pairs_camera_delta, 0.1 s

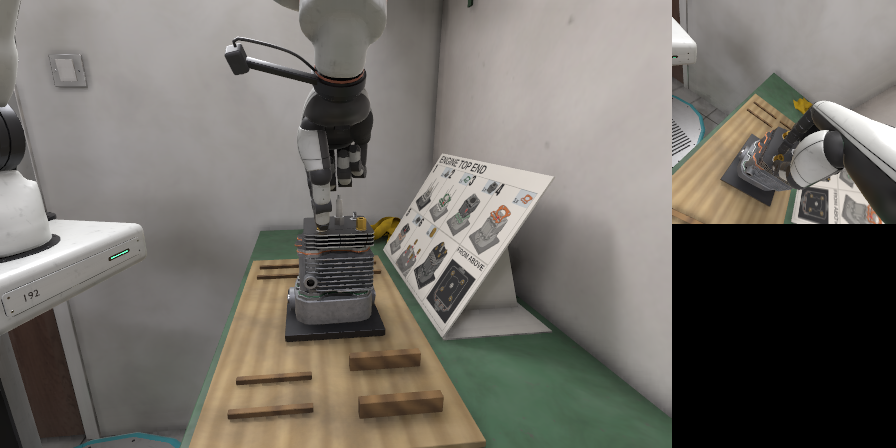R -23 -16 549, 2 96 27, -11 -27 96, 3, tips 21 49 176, 23 84 178, 10 64 89, -14 60 80, -31 60 72. Base. Camera 1144, -1 -96 -28

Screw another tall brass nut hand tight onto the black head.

position x=+0 y=+2 z=+1 rotation rx=-0.3 ry=-23.8 rz=-6.0 grip=+3 thumb thumb_x=+0 thumb_y=-2 thumb_z=+0 index index_x=+0 index_y=+2 index_z=+0 middle middle_x=+0 middle_y=+0 middle_z=+0 ring ring_x=+0 ring_y=+1 ring_z=+0 little little_x=+1 little_y=-1 little_z=+1
